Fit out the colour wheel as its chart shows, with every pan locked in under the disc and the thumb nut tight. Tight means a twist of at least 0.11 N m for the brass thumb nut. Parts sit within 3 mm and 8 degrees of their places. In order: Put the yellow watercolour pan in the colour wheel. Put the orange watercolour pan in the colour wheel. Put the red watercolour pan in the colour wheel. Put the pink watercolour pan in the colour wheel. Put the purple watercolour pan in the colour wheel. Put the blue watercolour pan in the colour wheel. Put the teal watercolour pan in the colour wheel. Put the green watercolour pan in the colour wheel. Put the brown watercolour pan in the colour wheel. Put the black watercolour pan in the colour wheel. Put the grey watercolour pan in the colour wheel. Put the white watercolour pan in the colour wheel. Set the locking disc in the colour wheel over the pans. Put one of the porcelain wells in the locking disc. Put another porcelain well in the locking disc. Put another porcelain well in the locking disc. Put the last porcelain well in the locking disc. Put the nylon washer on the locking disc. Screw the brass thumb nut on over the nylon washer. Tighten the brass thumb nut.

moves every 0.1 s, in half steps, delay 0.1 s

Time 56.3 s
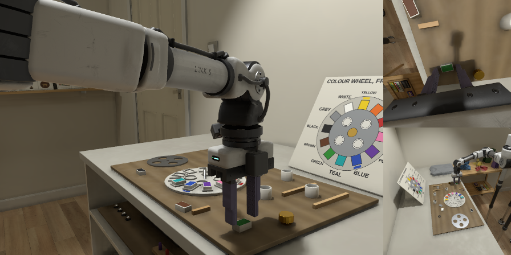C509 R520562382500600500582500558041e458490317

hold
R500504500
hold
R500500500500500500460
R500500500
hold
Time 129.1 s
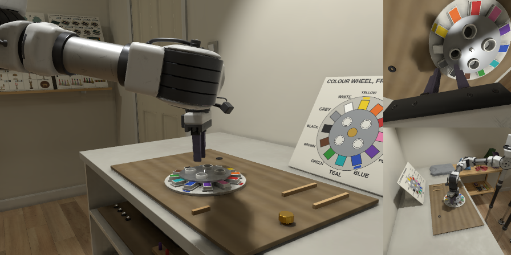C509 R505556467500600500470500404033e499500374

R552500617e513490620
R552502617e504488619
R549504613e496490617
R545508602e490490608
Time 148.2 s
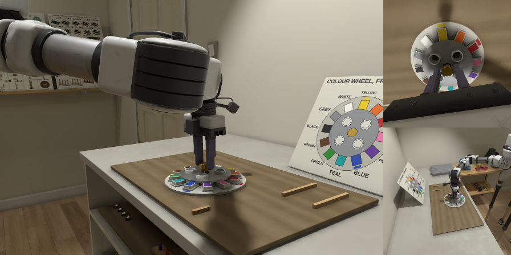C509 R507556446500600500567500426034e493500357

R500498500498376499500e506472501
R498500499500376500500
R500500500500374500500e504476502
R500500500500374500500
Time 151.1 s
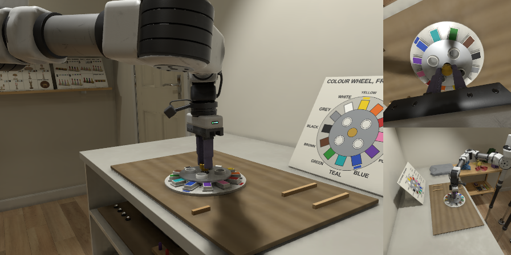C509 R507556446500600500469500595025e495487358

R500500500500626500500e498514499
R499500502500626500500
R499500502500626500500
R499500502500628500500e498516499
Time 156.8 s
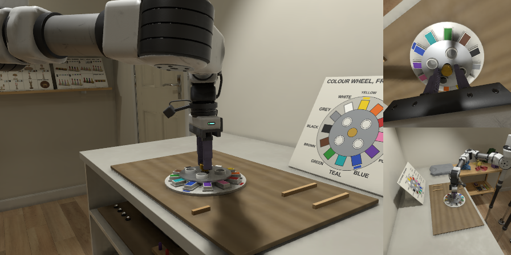C509 R507556446500600500463500593034e495486358

R500500500500396500500
R500500500500420500466
R500500500500454500500
hold
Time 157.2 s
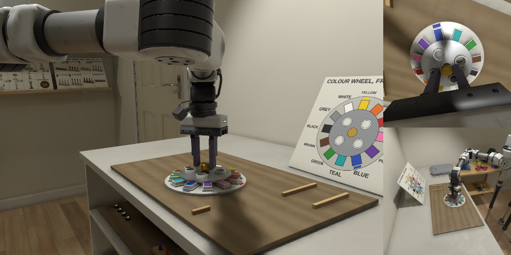C509 R507556446500600500411500545034e495484358

hold
R500500500500500500500
hold
R500500500500504500500
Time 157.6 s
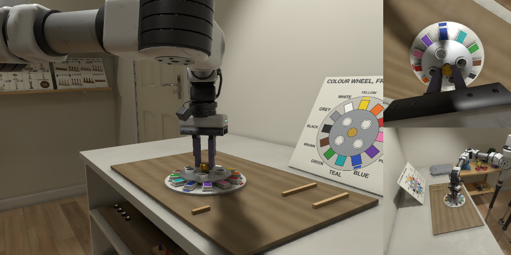C509 R507556446500600500407500537025e495484358

R500500500500526500500
R500500500500556500500e500500500
R500500500500588500500
R500500500500612500500
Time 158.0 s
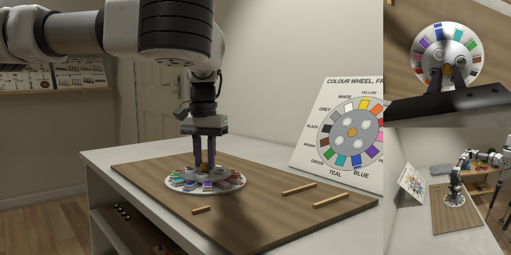C509 R507556446500600500415500553025e495484358

R500500500500624500500e498512495
R500500500500626500500
R500500500500626500500
R500500500500626500500e498516499
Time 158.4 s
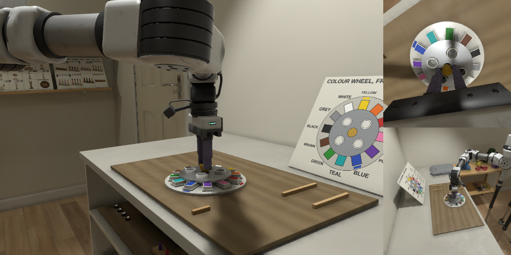C509 R507556446500600500480500598025e495487358

R500500500500626500500
R500500500500626500500e498514499
R500500500500628500500
R499500502500628500500e498514499
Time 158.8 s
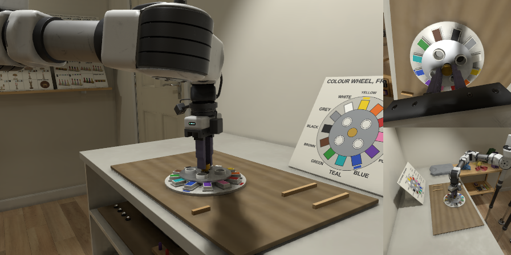C509 R507556446500600500562500579025e494490357

R499500502500626500500
R499500502500626500500
R500500500500626500500e496520498
R500500500501626498500
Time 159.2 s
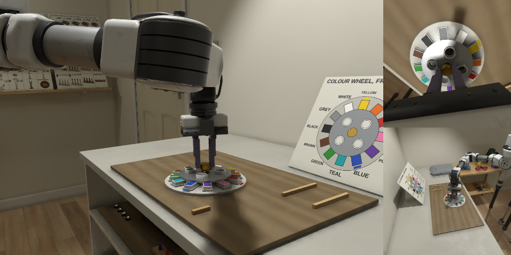C509 R507556446500600500600500503025e494494357

R502500501500626500500e497518501
R501500503500628500500
R501500503500628500500
R502500501501626498500e494526499
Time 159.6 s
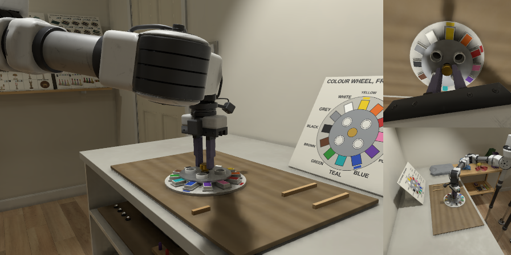C509 R507556446500600500567500425025e493498357

R502500501501626498500
R502500501501626498500e493528501
R502500501500628500500e494528504
R502500501500628500500
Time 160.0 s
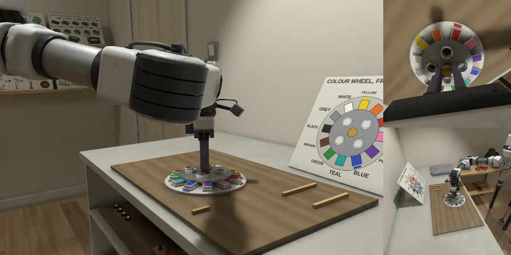C509 R507556446500600500486500401025e492504358

R502500501501626498500e491532505
R502500501501622498500
R502500501500604500500e493526506
R500500500500582500500
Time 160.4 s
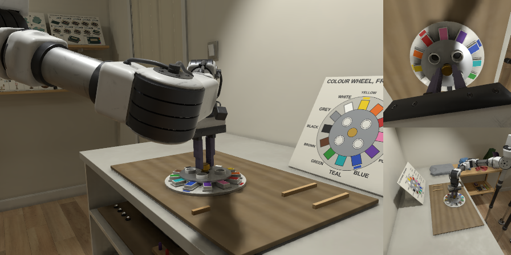C509 R507556446500600500415500447025e490510359

R500500500501546498500
hold
R500500500500502500500
hold
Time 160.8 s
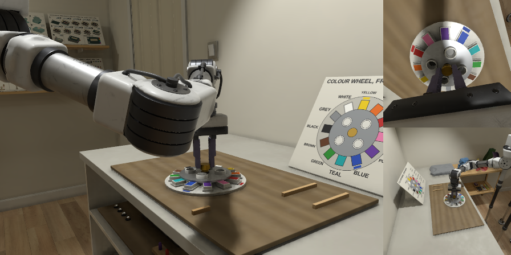C509 R507556446500600500402500482025e489513359

hold
R500500500500500500515
R500500500500500500509
hold
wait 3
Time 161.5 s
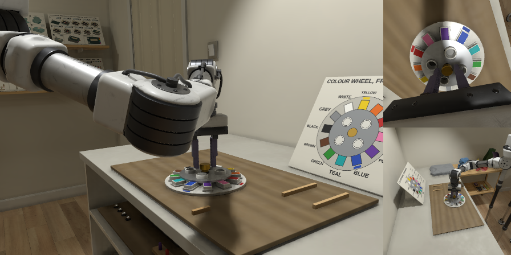C509 R507556446500600500402500482034e489513359

R500500500500486500500
R500500500500460500500
R500500500500428500500e509472495
R500500500500400500500
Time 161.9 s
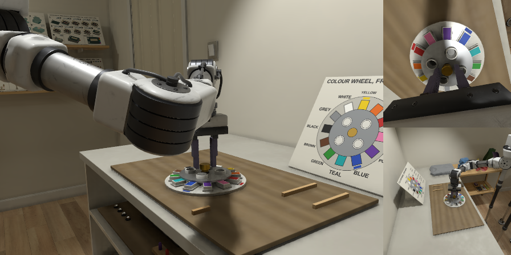C509 R507556446500600500404500471034e490513359

R500500500500382500500
R500500500500374500500e508466493
R500500500500374500500
R500500500500374500500
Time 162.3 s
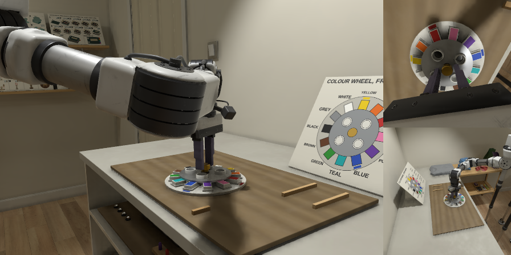C509 R507556446500600500451500413034e491506358

R500500500500374500500e506470496
R500500500500374500500
R500498500500374500500
R500500500499374502500e505474498
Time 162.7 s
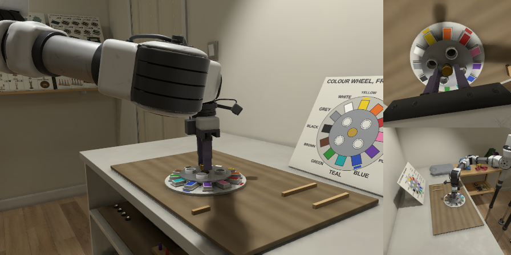C509 R507556446501600500535500406034e493500357

R502500501500372500500
R500500500500372500500
R500498500500374500500e504474500
R500500500500374500500
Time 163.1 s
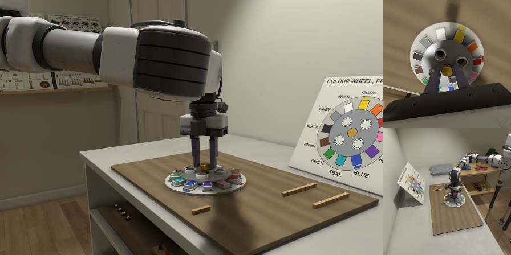C509 R507556446500600500594500467034e494496357

R500500500500374500500
R498500499500374500500e503482503
R500500500500374500500
R500500500500374500500e504476502
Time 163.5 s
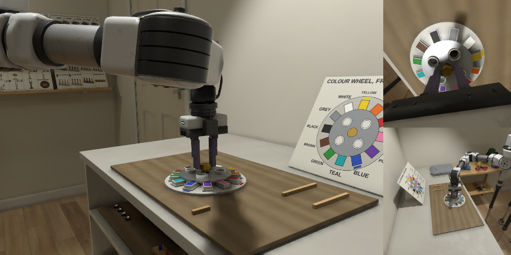C509 R507556446500600500586500550034e494492357

R500500500500374500500
R501500498501374498500
R500500500500374500500e502484501
R500500500500374500500
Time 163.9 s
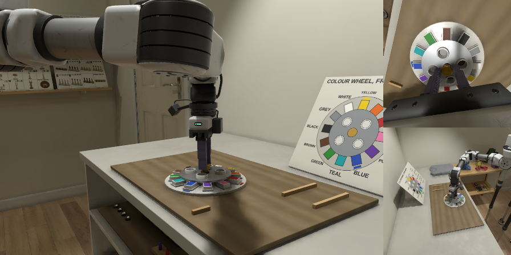C509 R507556446500600500517500599034e495488357

R502498501500372500500e502482501
R500500500500372500500
R500500500500386500500
R500502500500406500500e501492503
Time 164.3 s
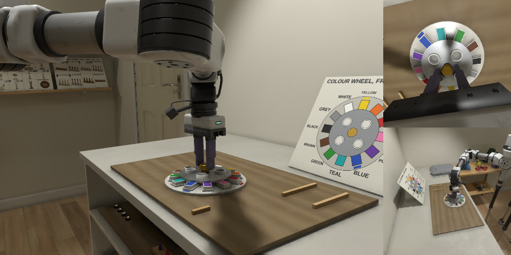C509 R507556446500600500435500576034e495485358

R500500500500438500466
R500500500500470500500
hold
hold
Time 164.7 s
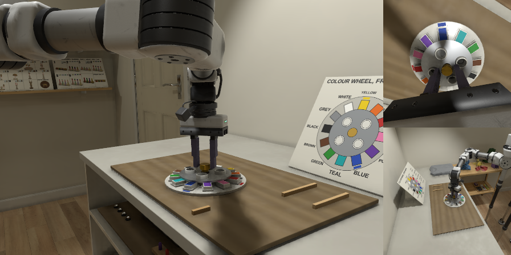C509 R507556446500600500407500538033e495484358

hold
hold
R500500500500514500500
R500500500500540500500
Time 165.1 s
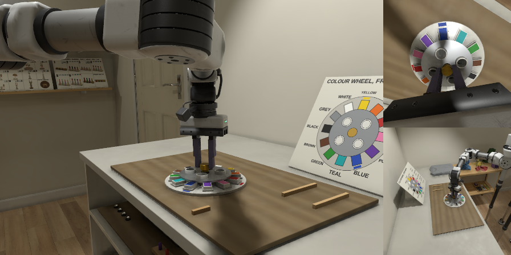C509 R507556446500600500408500538025e495484358

R500500500500572500500e500504500
R500500500500602500500
R500500500500618500500e499506497
R500500500500626500500
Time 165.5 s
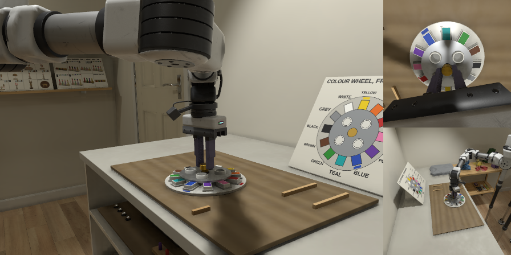C509 R507556446500600500441500581025e495485358

R500500500500626500500
R500500500500626500500e498518499
R500500500500626500500
R500500500500628500500e498514499
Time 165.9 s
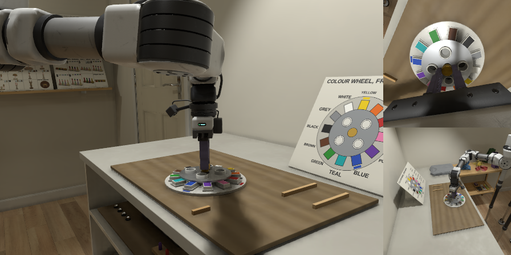C509 R507557446500600500523500597025e495488358

R500500500500628500500
R499500502500626500500e498514499
R499500502500626500500
R499500502500626500500e498514499
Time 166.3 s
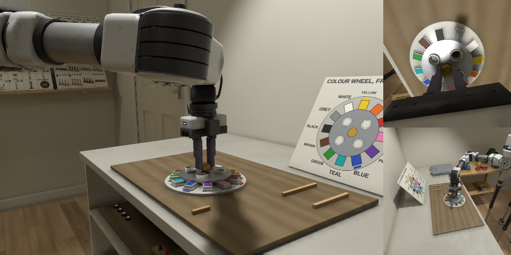C509 R507557446500600500590500545025e494491357

R499500502500626500500
R500500500500626500500
R502500501500628500500e496526500
R501500503500628500500
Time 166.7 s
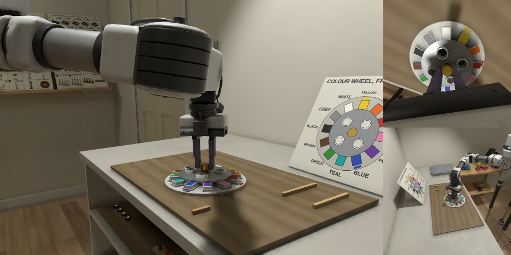C509 R507557446500600500592500460025e494495357

R501500503500626500500e497524503
R501500503501626498500
R502500501501626498500e495524502
R502500501501628498500
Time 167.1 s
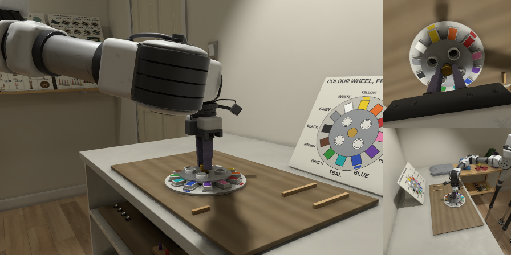C509 R507557446500600500528500404025e493500357

R502500501500628500500e495524502
R502500501500626500500
R502500501500626500500
R502500501501626498500e491534505
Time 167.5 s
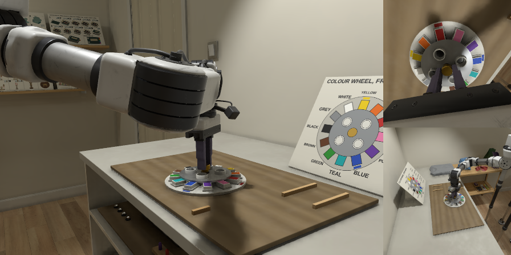C509 R507557446500600500445500417025e492506358

R502500501501616498500
R500498500500594500500e494522504
R500498500500564500515
R500498500500530500509
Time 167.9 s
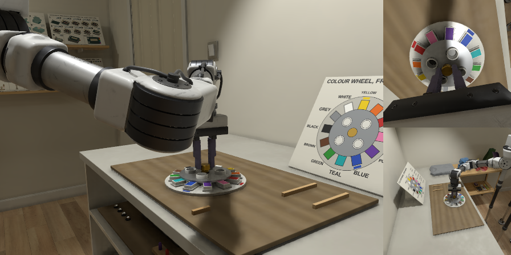C509 R507557446500600500403500475025e490512359

hold
hold
R500500500
hold
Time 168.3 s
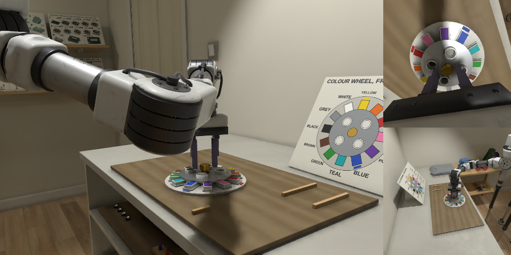C509 R507556446500600500402500482035e490513359

hold
hold
R500500500500488500500
R500500500500464500500
R500500500500436500500e505478494
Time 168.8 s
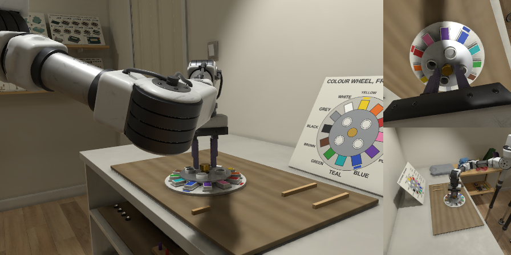C509 R507557446500600500402500480034e490513359

R500500500500410500500
R500500500500394500500
R500500500500386500500e509468495
R500500500500386500500
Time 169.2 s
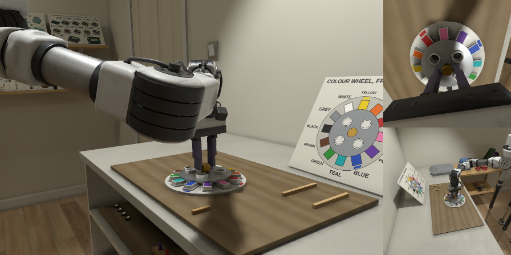C509 R507557446500600500428500431034e491508358

R500500500500386500500
R500500500500386500500e506472496
R500500500500386500500
R500500500500386500500
